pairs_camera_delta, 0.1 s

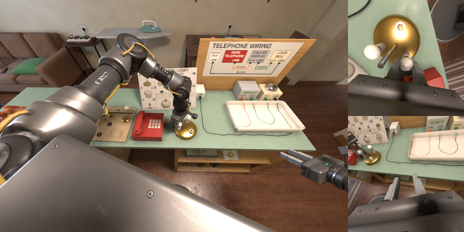R 475 158 483, -24 -20 95, 95 -24 19, 35. L 34 50 735, -1 60 80, -65 61 -46, 33. Base. Head 22 53. Camera 709, 0 -61 -80

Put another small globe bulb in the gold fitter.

R: position x=+0 y=+0 z=+0 | L: position x=+1 y=+0 z=+0 rotation rx=-0.5 ry=+19.1 rz=+25.1 grip=-1
